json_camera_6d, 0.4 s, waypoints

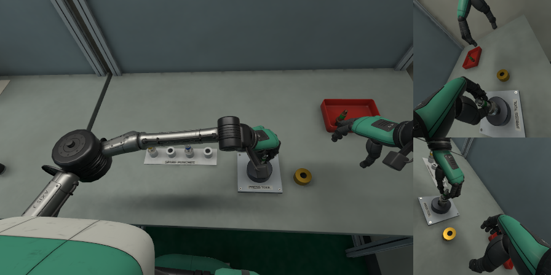R 371 32 594, 7 54 84, -46 -73 51, 75, tips 15 2 124, 21 92 126, 4 92 125, -13 92 122, -27 92 108. L 165 60 675, 9 53 84, -88 44 -19, 10, tips 15 -35 124, 23 -59 125, 6 -61 125, -10 -43 56, -22 -41 51. Camera 725, -7 -54 -84
{"right": {"position": [0.371, 0.032, 0.594], "rotation": [-0.887, 0.420, -0.191, -0.456, -0.732, 0.507], "gripper": 0.075, "thumb": [0.015, 0.002, 0.124], "index": [0.021, 0.092, 0.126], "middle": [0.004, 0.092, 0.125], "ring": [-0.013, 0.092, 0.122], "little": [-0.027, 0.092, 0.108]}, "left": {"position": [0.165, 0.060, 0.675], "rotation": [0.473, 0.723, -0.505, -0.877, 0.443, -0.187], "gripper": 0.010, "thumb": [0.015, -0.035, 0.124], "index": [0.023, -0.059, 0.125], "middle": [0.006, -0.061, 0.125], "ring": [-0.010, -0.043, 0.056], "little": [-0.022, -0.041, 0.051]}}

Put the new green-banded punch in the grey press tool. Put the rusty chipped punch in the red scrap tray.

{"right": {"position": [0.371, 0.032, 0.594], "rotation": [-0.887, 0.420, -0.191, -0.456, -0.732, 0.507], "gripper": 0.075, "thumb": [0.015, 0.002, 0.124], "index": [0.021, 0.092, 0.126], "middle": [0.004, 0.091, 0.125], "ring": [-0.013, 0.092, 0.122], "little": [-0.027, 0.093, 0.108]}, "left": {"position": [0.166, 0.064, 0.683], "rotation": [0.473, 0.723, -0.504, -0.877, 0.444, -0.186], "gripper": 0.000, "thumb": [0.015, -0.044, 0.121], "index": [0.023, -0.056, 0.124], "middle": [0.006, -0.054, 0.122], "ring": [-0.010, -0.044, 0.056], "little": [-0.022, -0.041, 0.051]}}
